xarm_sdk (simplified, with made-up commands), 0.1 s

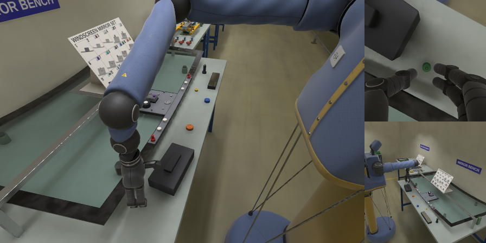R 669 202 69, -1 -1 -100, -30 95 0, 31, tips 0 -27 177, 15 26 178, -15 26 178. Base. Camera 444 540 701, 17 -76 -63, -98 -22 0
arm.set_servo_cartesian([668.9, 202.3, 69.2, -179.7, -0.9, -162.6])
arm.set_gripper_position(173)
arm.move_thumb(0.0, -27.4, 176.5)
arm.move_index(15.2, 25.8, 178.0)
arm.move_middle(-15.2, 26.2, 178.4)
base.move(0.0, 0.0, 0.0)

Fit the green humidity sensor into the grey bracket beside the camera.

arm.set_servo_cartesian([668.4, 204.8, 44.9, -180.0, -0.7, -163.1])
arm.set_gripper_position(174)
arm.move_thumb(0.0, -27.4, 177.2)
arm.move_index(15.2, 25.6, 178.4)
arm.move_middle(-15.2, 26.0, 178.5)
